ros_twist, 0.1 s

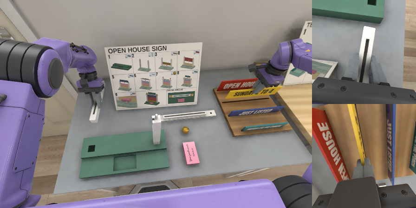R 501 -523 863, 0 0 -100, -100 -1 0, 5. L 507 230 841, -50 2 -87, 6 100 -1, 25. Base. Head -6 56. Camera 121 -8 1384, 56 -6 -83, -10 -99 0

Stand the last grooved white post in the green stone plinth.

right_twist: {linear: {x: 0.000, y: 0.000, z: 0.000}, angular: {x: 0.00, y: 0.00, z: 0.00}}
right_gripper: {position: 0.000}
left_twist: {linear: {x: 0.086, y: 0.148, z: 0.103}, angular: {x: -0.18, y: -0.01, z: -0.65}}
left_gripper: {position: 0.000}
cmd_vel: {linear: {x: 0.000, y: 0.000}, angular: {z: 0.00}}
head: {pan: 0.00, tilt: 0.00}
